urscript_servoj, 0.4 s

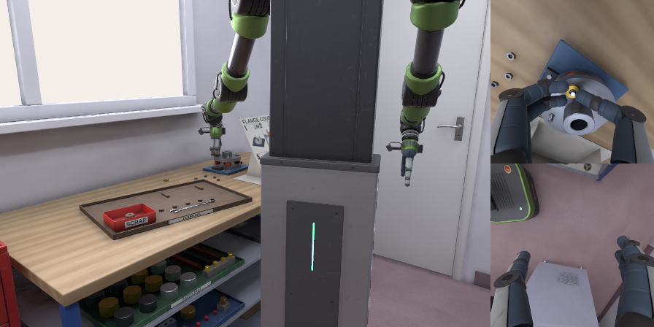R joints 0 39 37 0 -116 0, 600 -220 45, 0 0 -100, 100 0 0, 126, tips 0 -75 146, 12 74 147, -12 74 147. L joints 38 41 38 23 -44 143, 629 608 73, 0 0 -100, 98 22 0, 9, tips 0 13 130, 12 -13 131, -12 -13 131. Torso joints 816. Base. Camera -929 -129 436, 91 35 -23, 35 -93 -1
servoj([0.0009, 0.6785, 0.6465, -0.0007, -2.0220, -0.0009]) # right
rq_move(0) # right
set_thumb([0.000, -0.075, 0.146]) # right
set_index([0.012, 0.074, 0.147]) # right
set_middle([-0.012, 0.074, 0.147]) # right
servoj([0.6624, 0.7147, 0.6675, 0.4098, -0.7731, 2.4981]) # left
rq_move(237) # left
set_thumb([0.000, 0.013, 0.130]) # left
set_index([0.012, -0.013, 0.131]) # left
set_middle([-0.012, -0.013, 0.131]) # left
set_torso([0.816])
set_base([0.000, 0.000, 0.0000])

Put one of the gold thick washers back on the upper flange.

servoj([0.6615, 0.7209, 0.6484, 0.4147, -0.7606, 2.4914]) # left
rq_move(233) # left
set_thumb([0.000, 0.015, 0.130]) # left
set_index([0.012, -0.014, 0.130]) # left
set_middle([-0.012, -0.015, 0.131]) # left
set_base([0.000, 0.000, -0.0003])
